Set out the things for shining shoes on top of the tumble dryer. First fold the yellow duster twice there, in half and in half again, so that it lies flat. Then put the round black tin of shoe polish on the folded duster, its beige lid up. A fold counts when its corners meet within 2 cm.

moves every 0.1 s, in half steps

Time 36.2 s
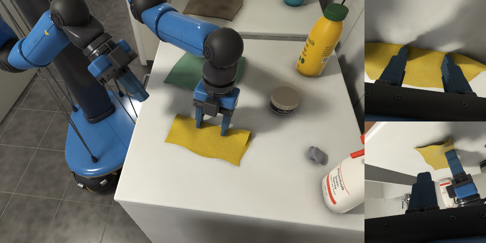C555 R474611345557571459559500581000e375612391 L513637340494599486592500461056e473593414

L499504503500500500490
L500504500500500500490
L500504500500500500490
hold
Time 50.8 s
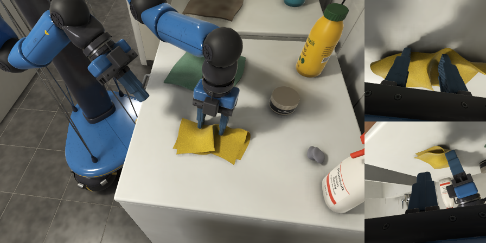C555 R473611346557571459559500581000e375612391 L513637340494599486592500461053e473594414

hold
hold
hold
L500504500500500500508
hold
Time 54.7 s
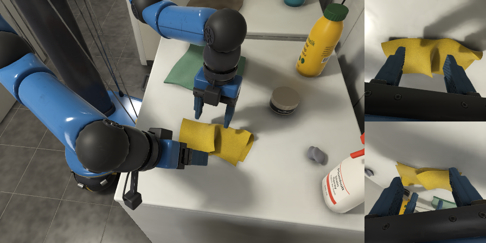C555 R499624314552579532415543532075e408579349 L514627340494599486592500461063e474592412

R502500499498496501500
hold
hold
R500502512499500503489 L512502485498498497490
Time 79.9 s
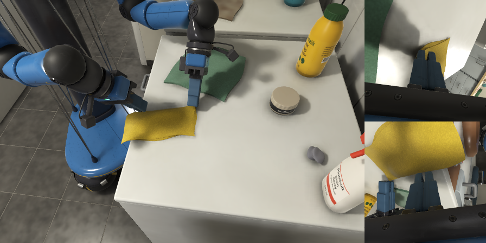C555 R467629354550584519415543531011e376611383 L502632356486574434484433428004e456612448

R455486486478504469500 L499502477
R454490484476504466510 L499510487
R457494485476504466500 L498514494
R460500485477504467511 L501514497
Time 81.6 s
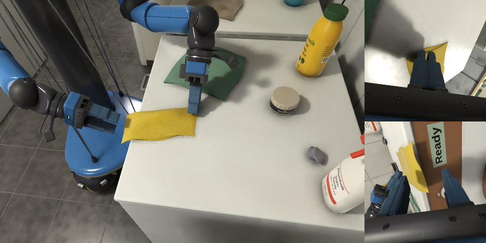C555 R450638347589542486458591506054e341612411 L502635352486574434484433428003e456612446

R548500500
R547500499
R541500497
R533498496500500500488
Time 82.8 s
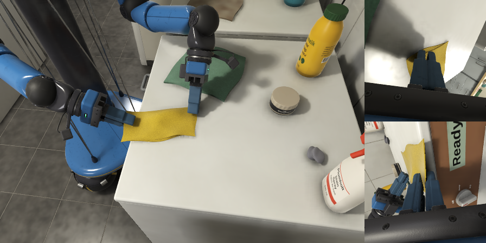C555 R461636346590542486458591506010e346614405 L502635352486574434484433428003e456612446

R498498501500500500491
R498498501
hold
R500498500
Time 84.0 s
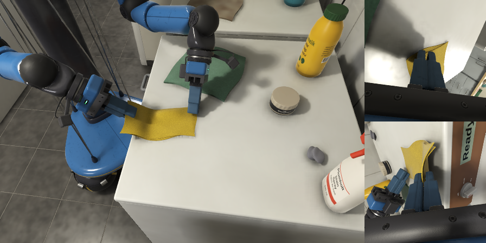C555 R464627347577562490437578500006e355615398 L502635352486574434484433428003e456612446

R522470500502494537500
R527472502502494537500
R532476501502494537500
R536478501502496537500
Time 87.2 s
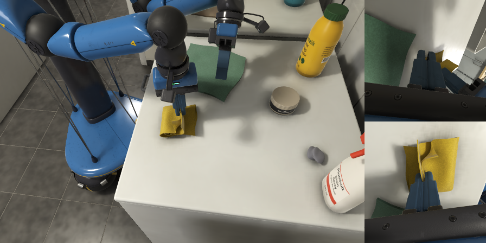C555 R494627348505600492401505490003e417587377 L521621370486574434484433428004e467609447

R508518502492498524500 L529482527
R507518500492498524500 L514490515
R507518500492498521500
R504510500496498512500 L499500498
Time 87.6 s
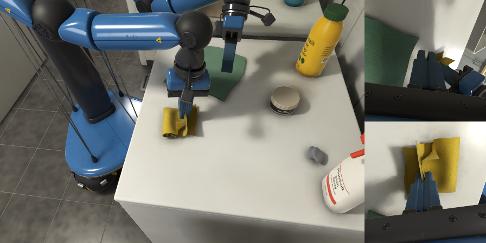C555 R496632348486598486402485489003e426577378 L525619373486574434484433428004e469609447

R500502500
hold
hold
hold
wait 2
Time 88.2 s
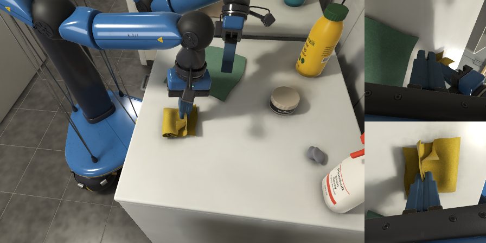C555 R496632348486598485402485489003e427576378 L525619373486574434484433428004e469609447

hold
R503512501500502500500
R506520501500504500511
R504516502
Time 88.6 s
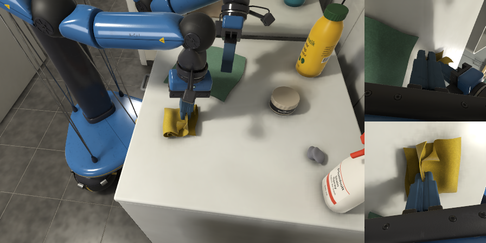C555 R496632348486598485402484490003e428575378 L524619373486574434484433428004e469608447

hold
hold
hold
hold
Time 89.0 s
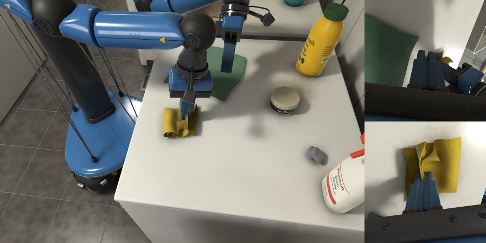C555 R496632348486598485402484491003e428574378 L524619373486574434484433428004e469609447

hold
hold
hold
L500498500
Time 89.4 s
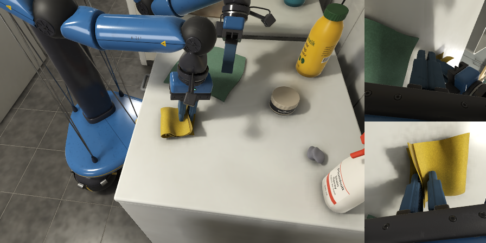C555 R496635348486598486402484490014e427575378 L525619373486574434484433428004e469609447

R500496500501500497512
R512496500503500493500
R524496501506500487510
R530494502507500481500
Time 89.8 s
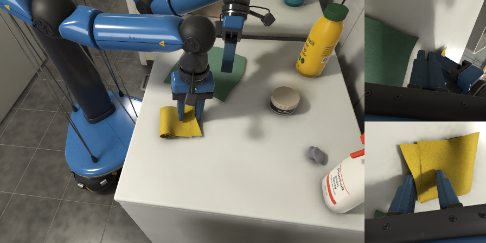C555 R500634349493599489401492490036e427575377 L525619373486574434484433428004e469609447

R532496501507500481508
R529496501506500484500
R525494503506500487506
R524496501506500487500
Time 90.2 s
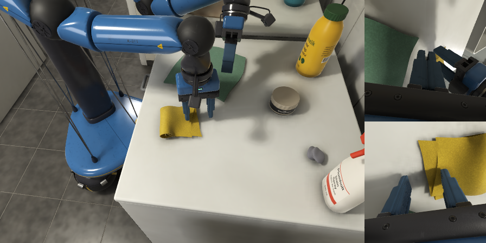C555 R506633349504600494401503490050e427575376 L525619373486574434484433428004e470609447

R523496502506500487500
R514492500506500487500
R507486500505500490500
R497474499505500492500
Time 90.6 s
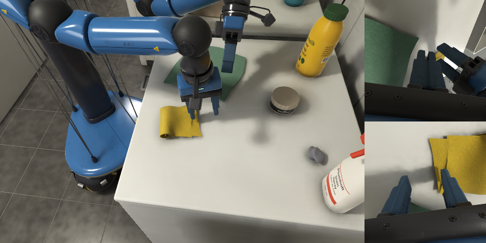C555 R509631349512599497401512490050e426576375 L525619373486574434484433428004e470609447

R488464500505500492500
R478464500506500494500
R476470499506498494500
R486482500
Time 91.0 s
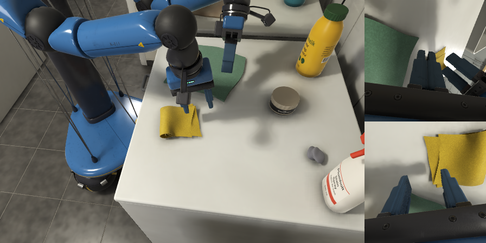C555 R505623349518598502402518490050e421582374 L525619373486574434484433428004e470609447

hold
R500500500
hold
R497500499501500502493
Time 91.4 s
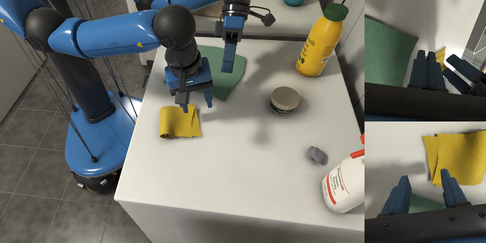C555 R505623349517598502402517490050e420582374 L525619373486574434484433428004e469609447

R492500495507500500500
R485502491516500499482
R475504487523500499500
R470504486529498501482
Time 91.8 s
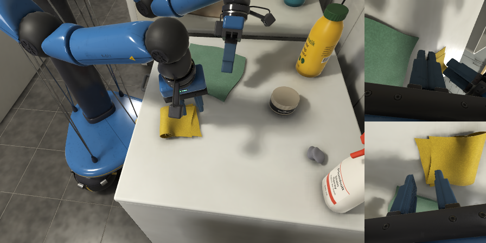C555 R501624347517598512402519492032e419582370 L525619373486574434484433428004e469609447

R469504484531498499500
R469504484531498499489
R469504484531498499500
R470502483531498499497
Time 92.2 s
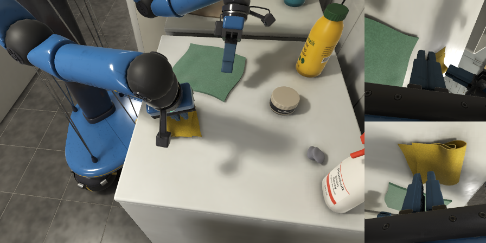C555 R494625343517591537402520495004e416582363 L525619373486574434484433428004e469609447

R475502487525500498500
R482500490517500501500
R490500495510498501500
hold
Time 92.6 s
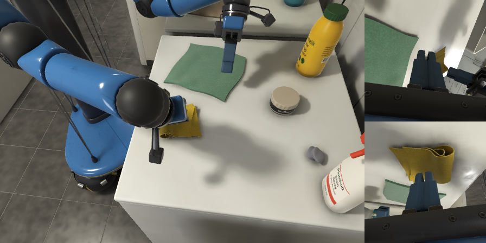C555 R491625341517586548402521497004e414580358 L525619373486574434484433428004e469609447

hold
hold
R490502514
R480506527
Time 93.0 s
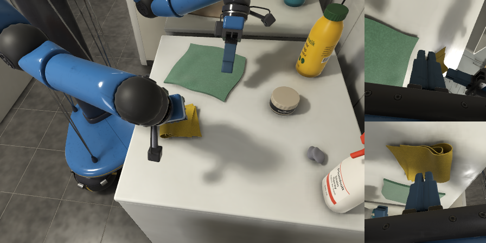C555 R489626343517586548402521497004e414581358 L525619373486574434484433428004e469609447

R475512535
R476514532
R481518519
R488520508
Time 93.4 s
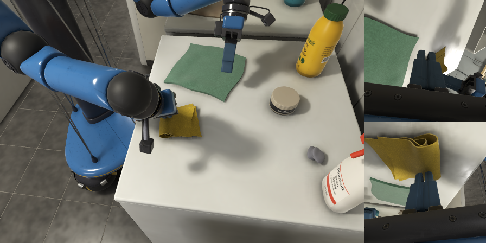C555 R485629348517586548402521497004e408589363 L525619373486574434484433428004e469609447

R493520500
R494520499
R496520500
R498518501
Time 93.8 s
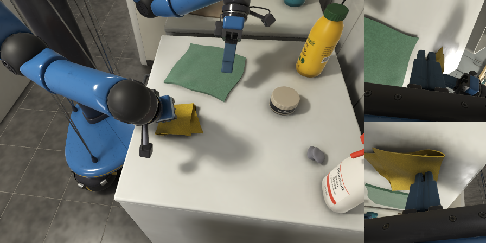C555 R484633348517586548402521497004e407590364 L525619373486574434484433428004e469609447

hold
hold
hold
R498500501
hold
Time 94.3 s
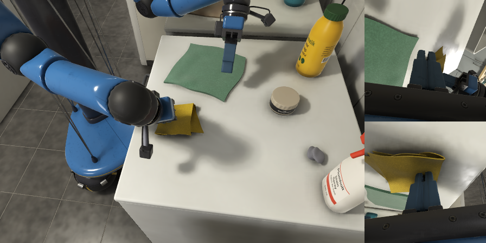C555 R484634348517586548402521497003e407590364 L525619373486574434484433428004e469609447

hold
R502486499
R503474498
R510468489
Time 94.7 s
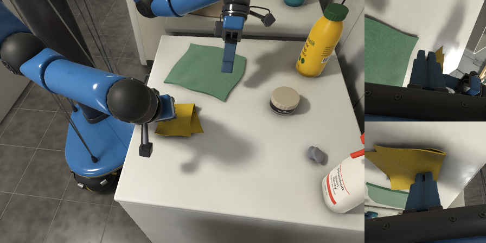C555 R484631348517586548402521497004e407590363 L525619373486574434484433428004e469609447

R515470479
R515474476
R514480481
R510488489
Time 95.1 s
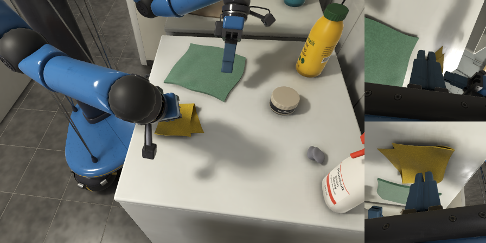C555 R487626344517586548402521497004e411584360 L525619373486574434484433428004e469609447

hold
hold
hold
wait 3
R498498501
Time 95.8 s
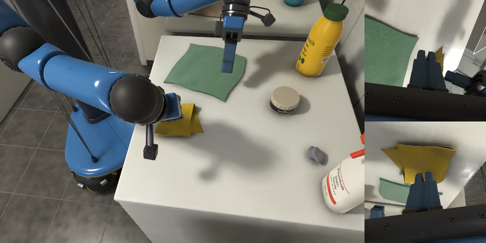C555 R488625343517586548402521497004e412584359 L525619373486574434484433428004e469609447

hold
hold
hold
R505504497511500502500
R508506495522498505500
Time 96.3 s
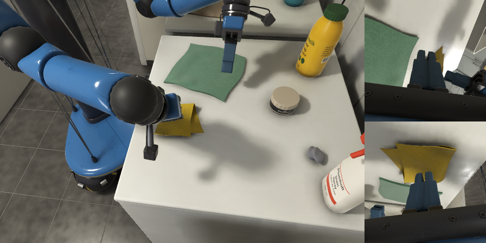C555 R488626343516585551402520497004e413582358 L525619373486574434484433428004e469609447

R507504493522498505500
R504504495514498503500
R505502497511498502500
R508502495513498501500
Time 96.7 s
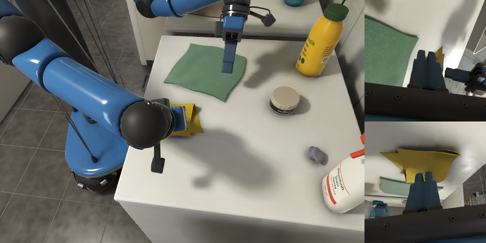C555 R489627342512578562402517498004e418572352 L525619373486574434484433428004e469609447

R508502495511498502500
R500500500509500504500e531408471
R496498500506500501500e515450486
Re504484495
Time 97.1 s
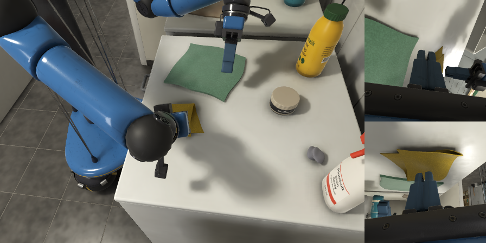C555 R490627342511573567401516499004e423555347 L525619373486574434484433428004e469609447

R498500501
hold
hold
R502500499e495508503 L497500499500500500505
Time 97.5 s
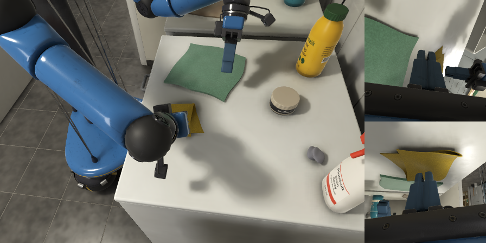C555 R490627342511573567401516498004e424554346 L525619373486574434484433428004e470609447

R501502490496502498500e482550509 L486502497497496499500
R495500484494504494500e461588520 L472504494496494500500
R481496486490506492500 L457508489494490502513
R475496480488506489500 L441510486488484500500
